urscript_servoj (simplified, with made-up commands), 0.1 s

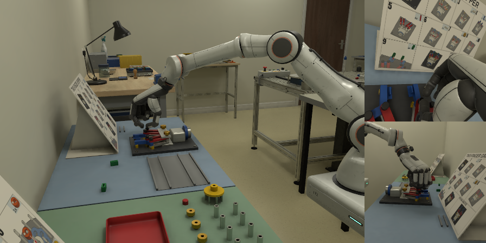R joints 48 41 65 3 45 -27, 644 -545 881, 6 7 -100, 77 -63 0, 0, tips 24 52 155, 26 81 157, 9 62 105, -14 57 94, -30 56 85. Torso joints 387. Base. Camera 853 691 1264, -28 -92 -28, -96 29 -2
servoj([0.8293, 0.7232, 1.1276, 0.0509, 0.7787, -0.4646])
rq_move(255)
set_thumb([0.024, 0.052, 0.155])
set_index([0.026, 0.081, 0.157])
set_middle([0.009, 0.062, 0.105])
set_ring([-0.014, 0.057, 0.094])
set_little([-0.030, 0.056, 0.085])
set_torso([0.387])
set_base([0.000, 0.000, 0.0000])

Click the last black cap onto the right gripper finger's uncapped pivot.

servoj([0.8290, 0.7275, 1.1320, 0.0561, 0.7680, -0.4643])
set_thumb([0.024, 0.056, 0.155])
set_index([0.026, 0.076, 0.157])
set_middle([0.009, 0.062, 0.106])
